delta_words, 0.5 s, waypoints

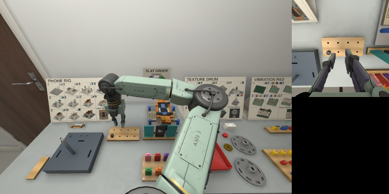R -146 444 366, 0 100 0, 100 0 -1, 28. Base. Head 0 36. Camera 558, 0 59 81, 100 0 0

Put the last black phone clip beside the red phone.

R left 52 down 30 near 21 tipaway 0 E500500
